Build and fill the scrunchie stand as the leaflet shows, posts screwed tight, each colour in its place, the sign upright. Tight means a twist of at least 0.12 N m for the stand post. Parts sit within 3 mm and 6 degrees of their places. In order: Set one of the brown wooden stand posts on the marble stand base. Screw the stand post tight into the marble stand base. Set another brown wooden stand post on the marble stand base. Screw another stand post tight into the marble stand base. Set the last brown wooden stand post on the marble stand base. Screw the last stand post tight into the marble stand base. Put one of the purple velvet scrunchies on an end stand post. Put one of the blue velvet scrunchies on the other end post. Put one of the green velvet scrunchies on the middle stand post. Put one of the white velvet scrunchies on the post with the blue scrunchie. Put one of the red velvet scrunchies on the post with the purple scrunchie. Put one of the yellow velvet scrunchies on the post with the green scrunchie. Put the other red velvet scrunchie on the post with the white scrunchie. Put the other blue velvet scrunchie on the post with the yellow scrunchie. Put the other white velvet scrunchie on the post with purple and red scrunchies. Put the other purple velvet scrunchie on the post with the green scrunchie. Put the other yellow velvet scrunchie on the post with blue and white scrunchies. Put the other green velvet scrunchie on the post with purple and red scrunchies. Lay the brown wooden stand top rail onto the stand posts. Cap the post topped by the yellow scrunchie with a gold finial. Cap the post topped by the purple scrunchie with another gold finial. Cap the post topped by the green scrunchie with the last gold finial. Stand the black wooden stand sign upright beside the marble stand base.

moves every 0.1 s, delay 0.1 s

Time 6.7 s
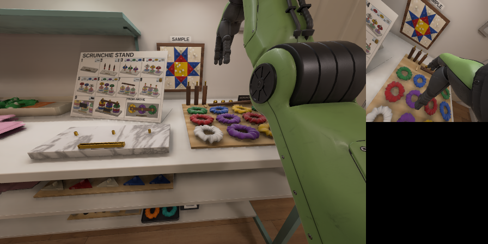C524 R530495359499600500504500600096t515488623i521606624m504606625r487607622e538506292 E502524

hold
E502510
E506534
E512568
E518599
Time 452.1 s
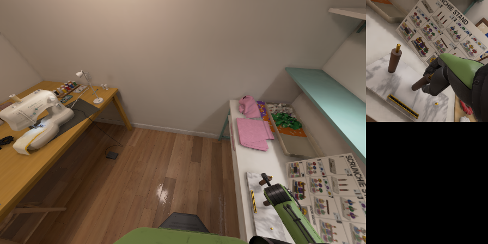C548 R614679278499600501600501495023t513527624i522568626m505561623r490543556e594616205 E505548

R500500501500500500500t503487500i501508500m501522502r500499506
Rt501493501m500512502r500499506
Rt500499501m500502501r500499505
Rt500502501r500499504
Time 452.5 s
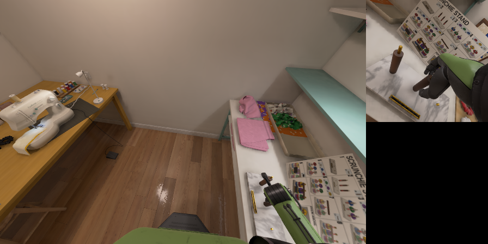C548 R614679278499600501600501495048t515515624i523576626m506579625r490541563e594616205 E505548

Rt500502500m500497500
hold
hold
R500497500
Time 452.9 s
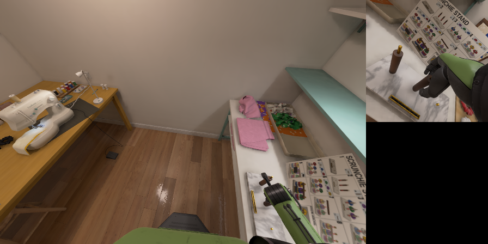C548 R614679278499600501600501495044t515517624i523576626m506576625r490540566e594616205 E505548

R500491500e500492500
R500484500e499483500
R500476500e500477500
R500472500e502476500
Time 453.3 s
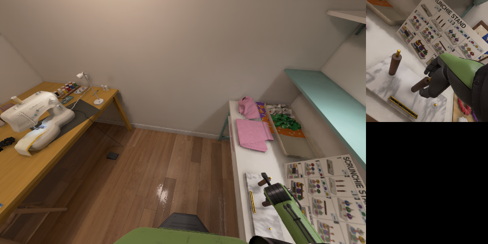C548 R614679278499600501600501495044t515517624i523576626m506576625r490540566e594616205 E505548

R500472500e502476500
R500475500e501477500
R500478500e500478500
R500483500e498480500
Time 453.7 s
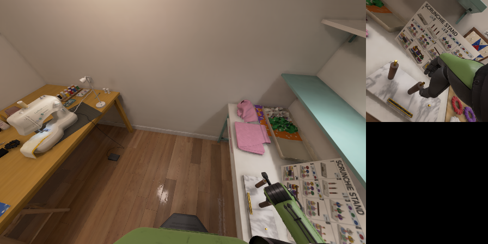C548 R614678278500600501600500495044t515517624i523576626m506576625r490540566e595615205 E505548

R500491500
hold
hold
hold
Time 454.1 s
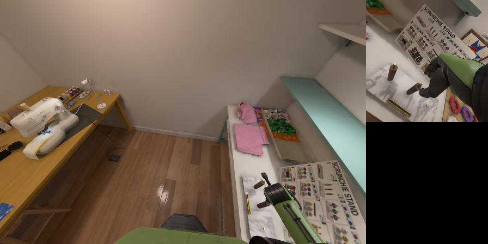C548 R614679278499600501600501495044t515517624i523576626m506576625r490540566e594616205 E505548

hold
R500500499
B493500501
B479500503
B463500505
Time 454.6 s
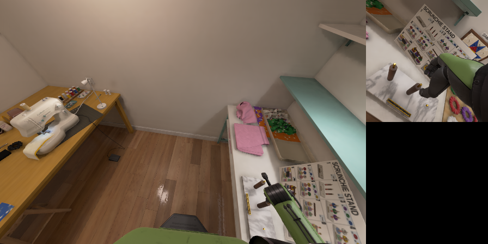C548 R614679277499600501600501495044t515517624i523576626m506576625r490540566e594615202 E505548

B453500507
B449499507
B452499507
B462500504
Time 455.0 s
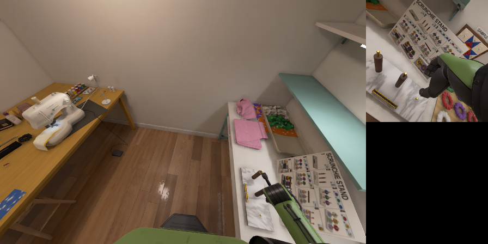C548 R614679278499600501600501495044t515517624i523576626m506576625r490540566e594616204 E505548

B479500501
hold
hold
hold
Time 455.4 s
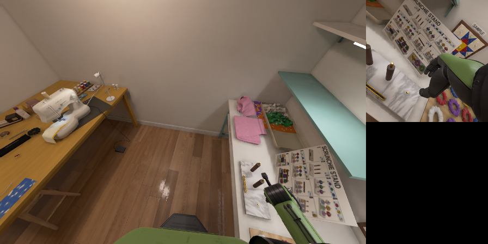C548 R614679278499600501600501495044t515517624i523576626m506576625r490540566e594615206 E505548

hold
hold
R501501492501500500500 B500500500
R503505486501499499500
